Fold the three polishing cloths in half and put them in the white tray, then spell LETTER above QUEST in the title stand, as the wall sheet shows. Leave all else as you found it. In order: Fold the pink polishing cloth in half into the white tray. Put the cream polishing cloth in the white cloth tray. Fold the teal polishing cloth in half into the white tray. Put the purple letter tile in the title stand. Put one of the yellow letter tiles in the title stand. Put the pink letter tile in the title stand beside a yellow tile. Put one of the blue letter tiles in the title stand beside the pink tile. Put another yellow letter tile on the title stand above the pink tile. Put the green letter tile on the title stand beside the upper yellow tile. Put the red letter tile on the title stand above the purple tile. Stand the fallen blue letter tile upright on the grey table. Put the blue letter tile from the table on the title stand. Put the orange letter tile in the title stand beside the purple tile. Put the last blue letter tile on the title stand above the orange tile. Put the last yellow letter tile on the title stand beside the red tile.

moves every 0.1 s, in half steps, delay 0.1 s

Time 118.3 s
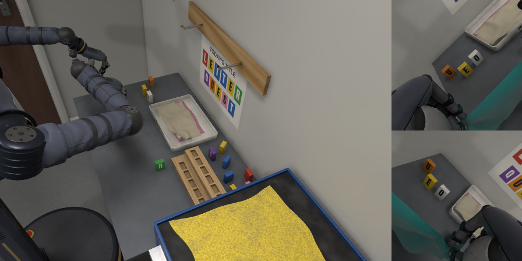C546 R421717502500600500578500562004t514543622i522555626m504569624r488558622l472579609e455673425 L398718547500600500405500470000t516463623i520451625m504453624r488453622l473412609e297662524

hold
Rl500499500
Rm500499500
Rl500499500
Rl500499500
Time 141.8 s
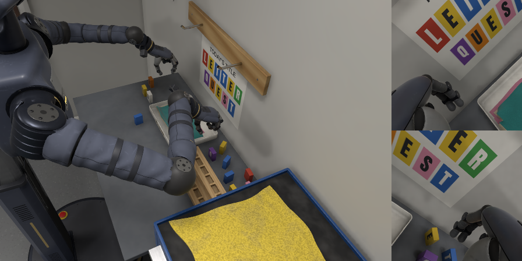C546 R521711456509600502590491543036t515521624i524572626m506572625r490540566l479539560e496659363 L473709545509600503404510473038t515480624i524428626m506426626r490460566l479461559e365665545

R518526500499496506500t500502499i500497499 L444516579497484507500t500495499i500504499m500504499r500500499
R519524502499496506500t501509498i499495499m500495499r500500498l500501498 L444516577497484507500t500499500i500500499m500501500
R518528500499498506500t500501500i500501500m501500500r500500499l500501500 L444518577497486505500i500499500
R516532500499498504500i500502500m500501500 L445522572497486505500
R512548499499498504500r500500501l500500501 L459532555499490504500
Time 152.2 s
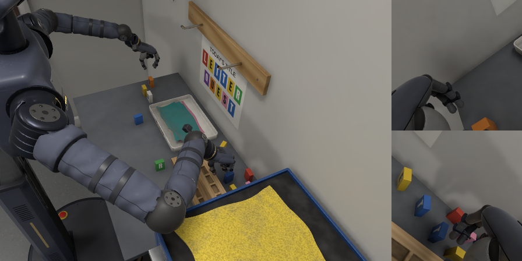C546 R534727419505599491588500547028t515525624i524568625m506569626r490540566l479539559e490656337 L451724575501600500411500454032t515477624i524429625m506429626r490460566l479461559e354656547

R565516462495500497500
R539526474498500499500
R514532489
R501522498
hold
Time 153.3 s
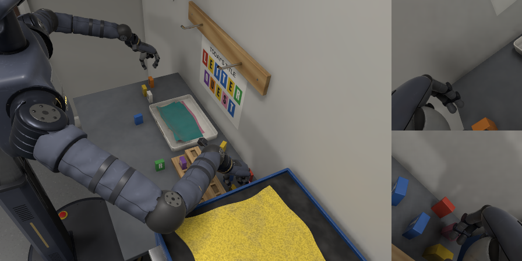C546 R546735412507599488588500548028t515525624i524568625m506569626r490540566l479539559e490657337 L451724575501600500411500454032t515477624i524429625m506429626r490460566l479461559e354656547

R499536494500498500500
R499530496500498500500
R501520498
R500510500
hold
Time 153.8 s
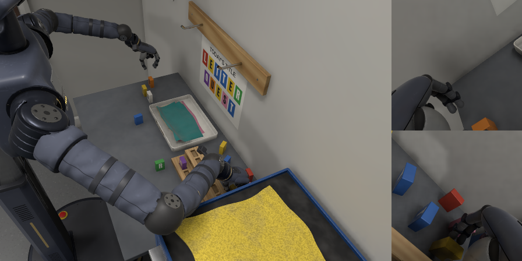C546 R546743411507599488586500550028t515525624i524568625m506569626r490540566l479539559e489660338 L451724575501600500411500454032t515477624i524429625m506429626r490460566l479461559e354656547

R500500500
Rt499500500
Rt499504500i500496500m500495499
Rt500505500i500495500m500494499
Ri500495500m500494500
Rt500504500i500495500m500495500
Rt500504500i500495500m500495500
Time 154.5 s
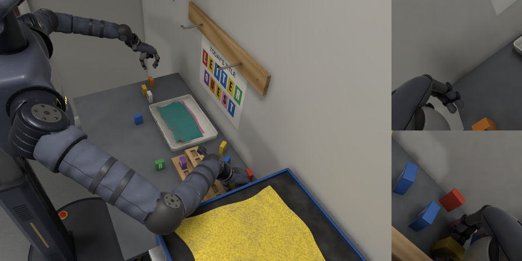C546 R546743411507599488586500550019t515530624i524564625m506563625r490540566l479539559e489660338 L451724575501600500411500454032t515477624i524429625m506429626r490460566l479461559e354656547

Rt500504500i500495500m500495500
Rt500503499i500499499m500499499
Rt501508497i499497498m500497498r500500498l500500499
Rt501514495i499495498m499495497r500500497l500500497
Rt501515495i499494498m499493497l501500497
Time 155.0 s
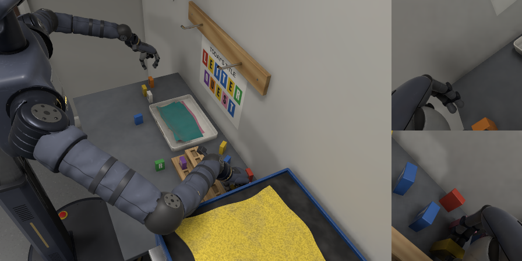C546 R546743411507599488586500550015t515531624i524561625m507561625r490540566l479539559e489660338 L451724575501600500411500454032t515477624i524429625m506429626r490460566l479461559e354656547

Rt501513496i499493498r500500497
R500496500r500500497l501501498
R498480500l500500498
R498460500r500500497l500500498
R499436502l500500498e507464484
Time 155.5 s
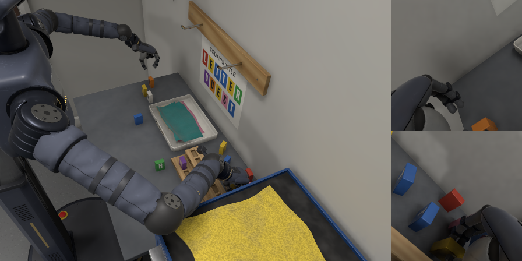C546 R546741411507599488586500550014t515532624i524561625m506561625r490540561l479540555e489659338 L451724575501600500411500454032t515477624i524429625m506429626r490460566l479461559e354656547

R500420500500498500500r500500497l500501498e508456482
R495430503500492500500
R489454505500484500500
R484474510500476500500r499501498l500501498
R479488517500470500500
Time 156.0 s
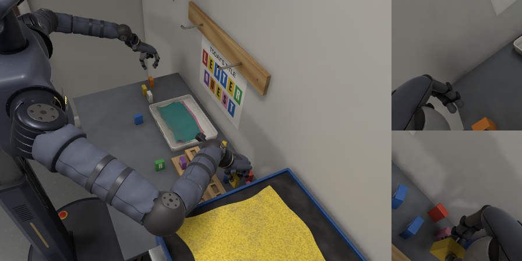C546 R544724412508599489583499556014t515532624i524561625m506561625r491540558l479541553e490651333 L451724575501600500411500454032t515477624i524429625m506429626r490460566l479461559e354656547

R478494520500466500500
R478496520500466500500r500502499
R477496518500468500500
R477494518500468502500
R475494518500466502500
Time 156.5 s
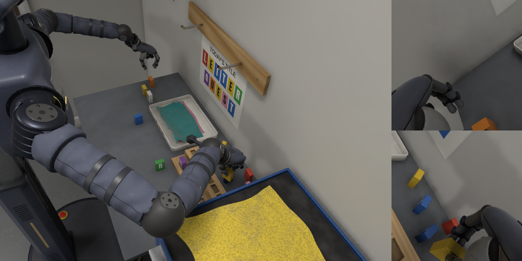C546 R539722417512599491562500578014t515532624i524561625m506561625r490542556l478542551e490648331 L451724575501600500411500454032t515477624i524429625m506429626r490460566l479461559e354656547

R475496518500466500500
R477494518500468500500e508482506
R478494520500468500500
R478494520500466500500
R475496518500466502500
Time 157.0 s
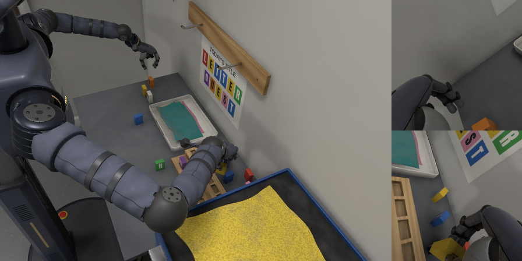C546 R532721422514599495534500594014t515532624i524561625m506561625r490543556l478542551e492644332 L451724575501600500411500454032t515477624i524429625m506429626r490460566l479461559e354655547

R477498516500468502500
R479498515500468500500
R478498513500466500500
R481496508500466500500
R485498506500468500500
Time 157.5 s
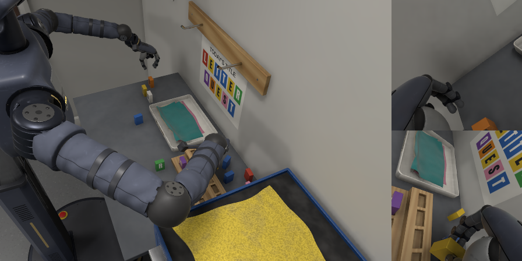C546 R526720427514599500503500600014t515532624i524561625m506561625r490543556l478542551e493643334 L451724575501600500411500454032t515477624i524429625m506429626r490460566l479461559e354655547

R487498505500468500500
R486498503500466500500
R486500503500466500500e502508510
R486498503500466500500e505502513
R486500501500466500500
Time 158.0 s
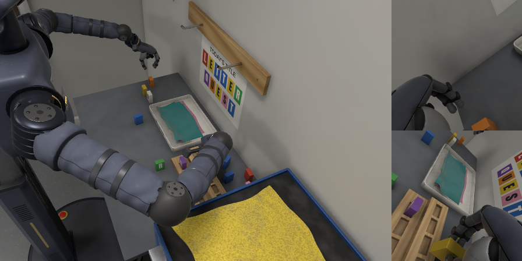C546 R522719428514599504471500596014t515532624i524561625m506561625r490543556l478542551e493646336 L451724575501600500411500454032t515477624i524429625m506429626r490460566l479461559e354655547

R486500501500468500500
R484502504500468500500
R484500504500466500500
R484500504500466500500
R484500504498468500500
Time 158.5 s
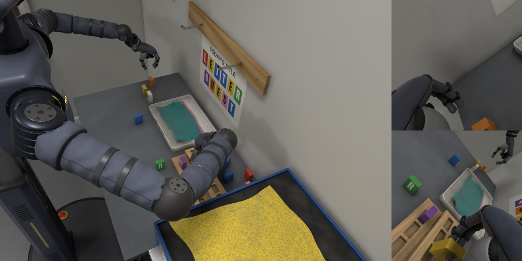C546 R518719429512599508442500581014t515532624i524561625m506561625r490543556l478542551e494648341 L451724575501600500411500454032t515477624i524429625m506429626r490460566l479461559e354655547

R486500501498468500500
R488500501500468500500
R486500501500468502500e507498523
R489502498500468500500
R492502494500466500500t500512497
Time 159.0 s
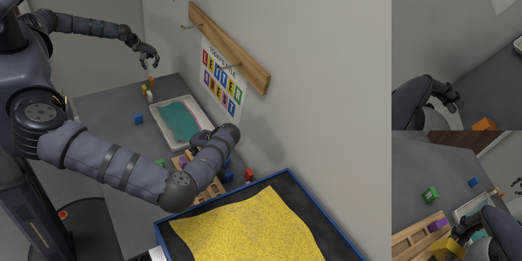C546 R513719430508599512420500559014t515532624i524561625m506561625r490543556l478542551e496649347 L451724575501600500411500454032t515477624i524429625m506429626r490460566l479461559e354655547

R494504491498466500500
R494504491500468500500
R495504489500468500500
R495504487500468500500
R495504487500468500500
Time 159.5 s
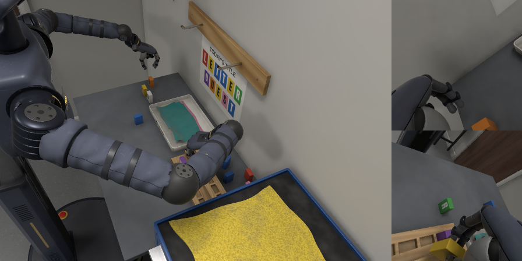C546 R512720427504599514405500531014t514532624i524561625m506561625r490543556l478542551e497650352 L451724575501600500411500454032t515477624i524429625m506429626r490460566l479461559e354655547

R493504489498466500500e505494523
R491504490498466500500
R491504490500468500500
R491506490500468500500
R493506487500468500500
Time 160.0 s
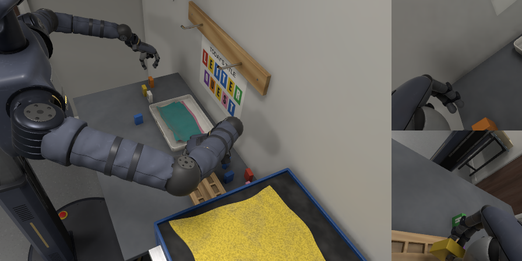C546 R509722424500599514400500499014t514532624i524561625m506561625r490543556l478542551e498650357 L451724575501600500411500454032t515477624i524429625m506429626r490460566l479461559e354655547

R493504489500468500500
R493504489500466498500
R493508489498468499500
R494514491498472500500e502498518
R497536497500480500500e499510521
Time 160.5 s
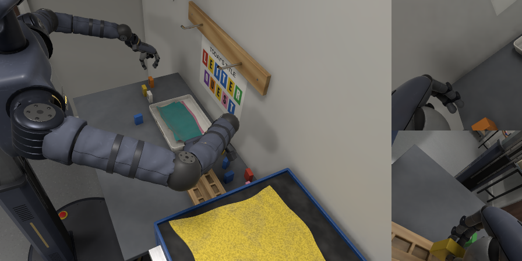C546 R508723421496599513405500468014t514532624i524561625m506561625r490543556l478542551e499650361 L451724575501600500411500454032t515477624i524429625m506429626r490460566l479461559e354655547

R502556500500488500500e493524524
R500556498e492526520
R499542496
R497522497
Rt502513496
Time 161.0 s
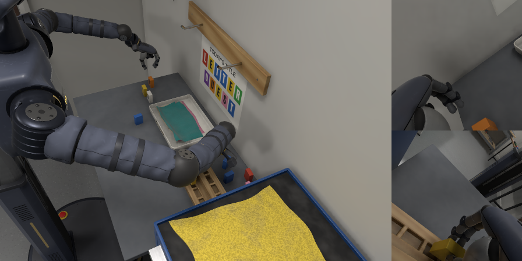C546 R507736420494599513409500458014t514532624i524561625m506561625r490543556l478542551e497655367 L451724575501600500411500454032t515477624i524429625m506429626r490460566l479461559e354655547

R500500500
hold
hold
R502500500502498500500
R503502497
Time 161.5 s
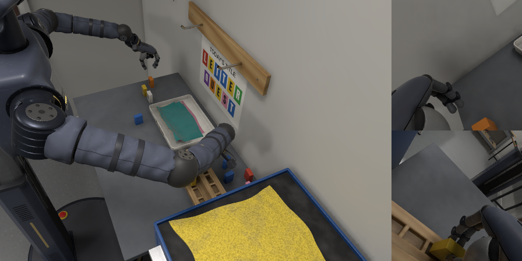C546 R507737420494599513409500458014t515532624i524561625m506560625r490543556l478542551e497656367 L451724575501600500411500454032t515477624i524429625m506429626r490460566l479461559e354655547

R503504497502500500500
R502506500
R500508500
R500508500
R500508500
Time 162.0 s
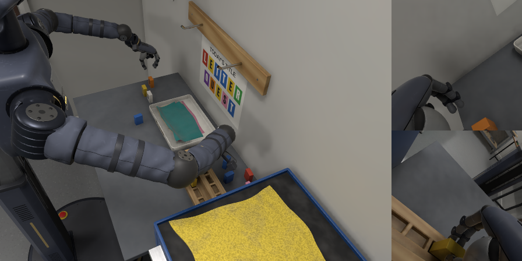C546 R508738420494599514409501458014t515532624i524561625m506560625r490543556l478542551e497657367 L451724575501600500411500454032t515477624i524429625m506429626r490460566l479461559e354655547

R498510500
R498510500
R500508500
R500504500
hold
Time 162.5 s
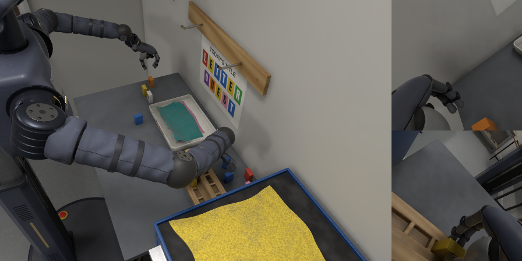C546 R508741420494599514409501458013t515532624i524561625m506560625r490543556l478542551e497658368 L451724575501600500411500454032t515477624i524429625m506429626r490460566l479461559e354655547

hold
Rt501506498i499497499m500496498
Rt500501500i500499500m500499500
Rt500499500i500502500m500502500
Rt500498500i500503500m500503500
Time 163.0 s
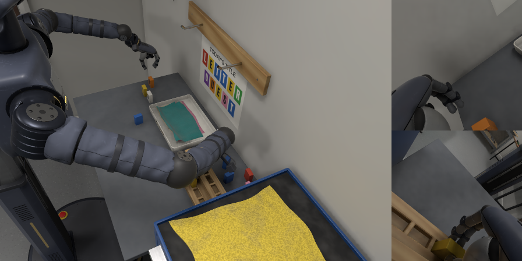C546 R508741420494599514409501458015t515531624i524561625m506561625r490543556l478542551e497658368 L451724575501600500411500454032t515477624i524429625m506429626r490460566l479461559e354655547

Rt500497500i500504500m500504500
Rt500495500i500505500m500505500r500499502l500499501
Rt500496500r500497503l500498505
Rr500498506l500499504
Rm500501500r500499504l500499503
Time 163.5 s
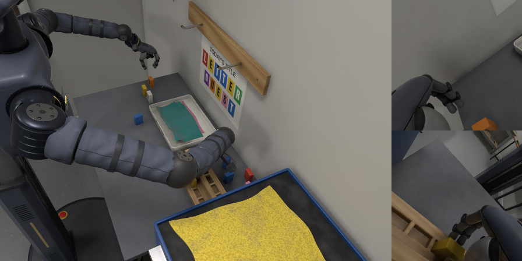C546 R508741420494599514409501458026t514526624i524567625m506567625r490541558l478540553e497658368 L451724575501600500411500454032t515477624i524429625m506429626r490460566l479461559e354655547

Rr500500503l501499504
Rr500500502l501499504
Rr500500502l501500504
R500496500r500500502l500500502
R500488498r500500502
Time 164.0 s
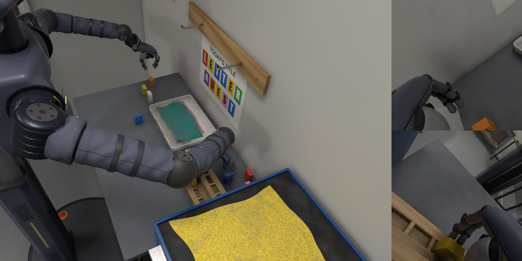C546 R507741420494599514409501458027t514526624i524567625m506568625r490540563l479539559e497658368 L451724575501600500411500454032t515477624i524429625m506429626r490460566l479461559e354655547

R500476498r500500502
R500466498r500500502
R500466500
R499474502
R500484502
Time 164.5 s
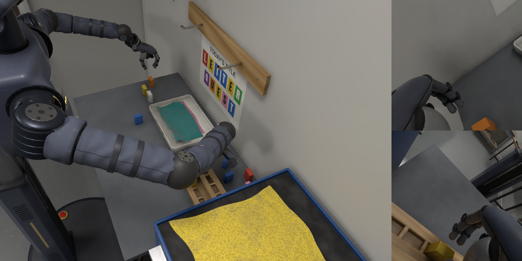C546 R507733420495599514409501458027t514526624i524567625m506568625r490540566l478539560e498655365 L451724575501600500411500454032t515477624i524429625m506429626r490460566l479461559e354655547

hold
hold
hold
R500482500t501498500i500502500m500502500e505482497
R502464501500504500500e506478488
R507466504500516500500e503486487
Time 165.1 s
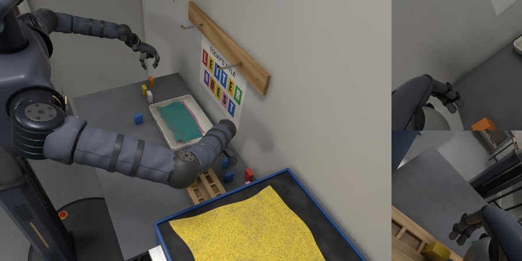C546 R508729420495599514409501458029t515525624i524568625m506568625r490540566l478539560e499651363 L451724575501600500411500454032t515477624i524429625m506429626r490460566l479461559e354655547

R508480508500524500500
R511490512500530500500
R511496514500532502500
R511498514500534500500
R511496512500534500500
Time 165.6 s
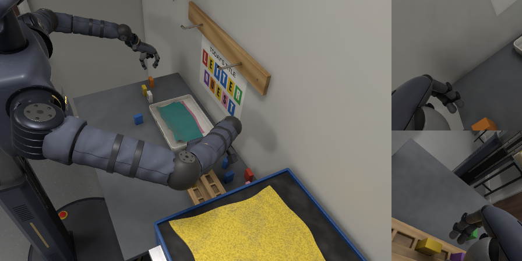C546 R511725423498599515401500483031t515524624i524569625m506569625r490540566l478539560e498651361 L451724575501600500411500454032t515477624i524429625m506429626r490460566l479461559e354655547

R509496512500532500500
R511496512500532500500e499496488
R511496510502532500500e501496485
R513496511502534500500e498500482
R513496513500534500500e499498488
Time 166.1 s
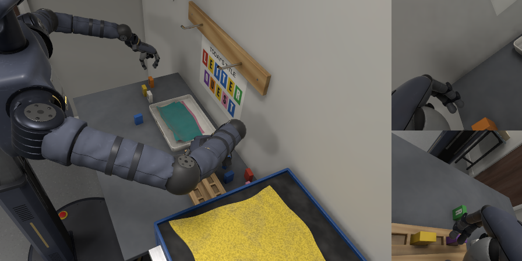C546 R513724426502599515401501512031t515524624i524569625m506569625r490540566l478539560e498651358 L451724575501600500411500454032t515477624i524429625m506429626r490460566l479461559e354655547

R511494514500532500500
R511494514500532500500
R511496514500534500500
R511496514502534500500
R511498512502532500500
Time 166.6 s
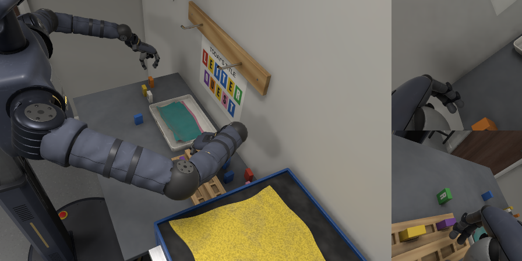C546 R517723430507599513410500543031t515524624i524569625m506569625r490540566l478539560e498651354 L451724575501600500411500454032t515477624i524429625m506429626r490460566l479461559e354655547

R515500505500532500500
R518502500500532500500
R520502497502532500500
R520502497502534500500e497494480
R518500498502534500500
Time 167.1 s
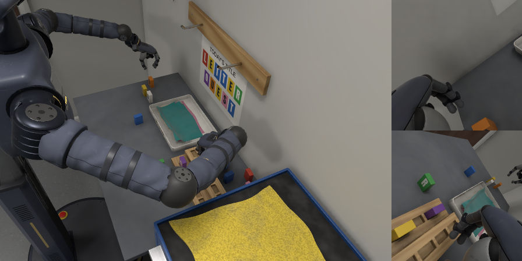C546 R522723431510599511427500569031t515524624i524569625m506570625r490540566l478539560e496652349 L451724575501600500411500454032t515477624i524429625m506429626r490460566l479461559e354655547

R518498498500532498500
R518500500500532498500
R520498499502532500500
R518500498502532500500
R518500498500534500500
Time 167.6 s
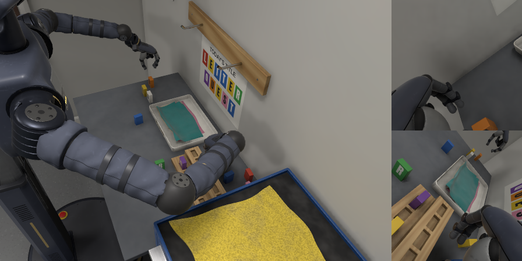C546 R527723431514599507453500588031t515524624i524569625m506570625r490540566l478539560e495650345 L451724575501600500411500454032t515477624i524429625m506429626r490460566l479461559e354655547

R518500498500534500500
R518500500500532498500e503484495
R520500499500532498500e503482495
R522498499502532500500e503482497
R522500497502532500500e501488496
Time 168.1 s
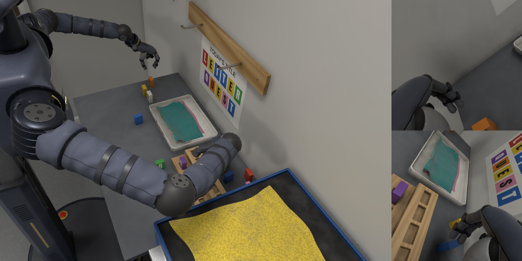C546 R533723431516599502483500599031t515524624i524569625m506570625r490540566l478539560e495647342 L451724575501600500411500454032t515477624i524429625m506429626r490460566l479461559e354655547

R523500495500534500500e501488498
R522502491500534500500e504484501
R523502486500532498500
R525504484500532498500
R527502485500534500500
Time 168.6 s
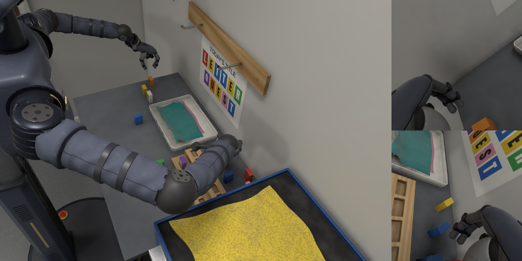C546 R539723428516599498515500599031t515524624i524569625m506570625r490540566l478539560e496643342 L451724575501600500411500454032t515477624i524429625m506429626r490460566l479461559e354655547

R529502485500534500500
R529502485500534500500
R527504483500534500500
R527504483500534498500
R529504483498532499500
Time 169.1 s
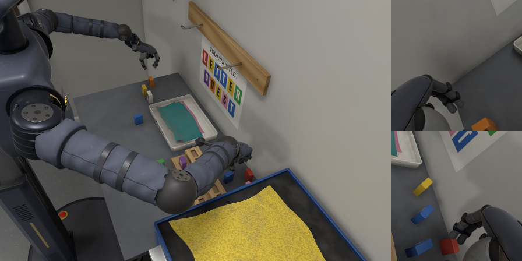C546 R547724424515599493546500589031t515524624i524569625m506570625r490540566l478539560e496643341 L451724575501600500411500454032t515477624i524429625m506429626r490460566l479461559e354655547

R529502483500532500500
R526502481500534500500e501504506
R528502481500534500500
R531502484500532498500
R527508485498532499500
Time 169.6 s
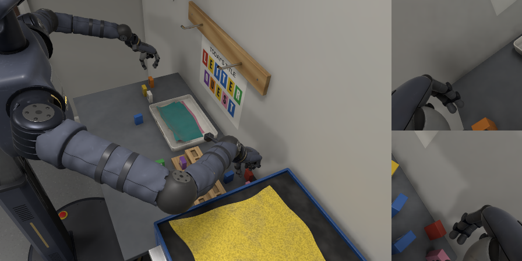C546 R555725419512599488571500570031t515524624i524569625m506570625r490540566l478539560e496645343 L451724575501600500411500454032t515477624i524429625m506429626r490460566l479461559e354655547

R523518486498528500500
R518530488500522500500
R511538493500514500500
R503538497
R500522500
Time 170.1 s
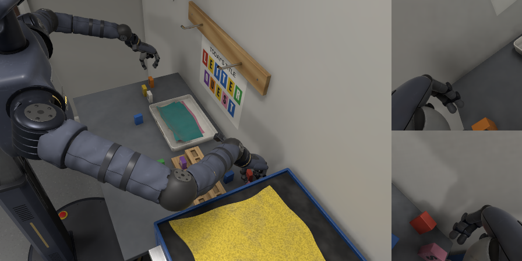C546 R560731415508599485586501551031t515524624i524569625m506570625r490540566l478539560e496650348 L451724575501600500411500454032t515477624i524429625m506429626r490460566l479461559e354655547

hold
R500500500
hold
hold
R501508498
R501516498500502498500
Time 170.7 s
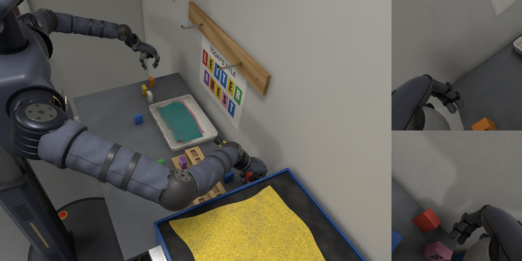C546 R561734415508599485586500551031t515524624i524569625m506570625r490540566l478539560e496652349 L451724575501600500411500454032t515477624i524429625m506429626r490460566l479461559e354655547

R501526498
R502532500500502500500
R502526501
R502516501
R501510498
